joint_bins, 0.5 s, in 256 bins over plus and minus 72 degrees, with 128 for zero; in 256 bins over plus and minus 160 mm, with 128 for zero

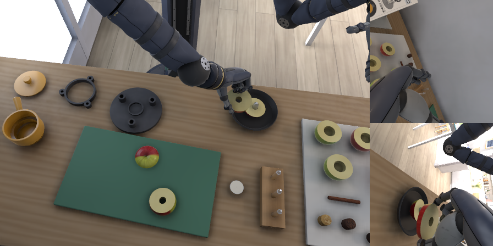R joints 108 1 -137 90 16 25 28, 459 134 108, 34 42 -84, -79 62 -1, 46, tips 14 5 124, 15 87 125, 6 45 64, -10 42 57, -22 41 52. L joints 8 22 45 126 69 -83 81, 476 371 322, 58 -82 -1, -75 -53 39, 96, tips 15 12 123, 21 -106 124, 4 -106 125, -13 -107 122, -28 -104 102. Torso joints 760. Camera 868 -56 797, -44 5 -90, 5 100 3

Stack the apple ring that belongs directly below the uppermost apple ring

110 116 142 93 90 167 138 81 128 128 128 128 128 128 128 128 128 128 128 128 128 128 128 128 128 128 128 128 128 129 255 128 128 128 128 128 128 128 128 128 128 128 128 128 128 128 127
